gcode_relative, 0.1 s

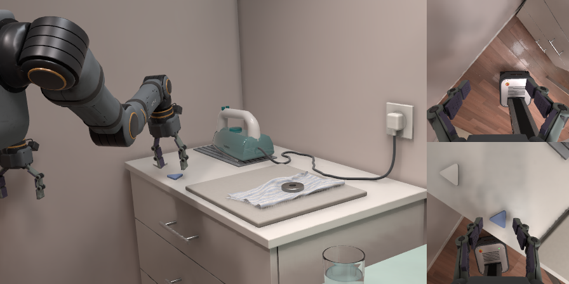R 684 -181 894, 20 -4 -98, -18 -98 0, 63. L 532 217 833, 0 0 -100, 0 -100 0, 106. Camera -759 -712 1312, 94 26 -23, 25 -96 -7

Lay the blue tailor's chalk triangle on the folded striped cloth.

T1 G91 G1 X-0.5 Y-0.4 Z-5.5
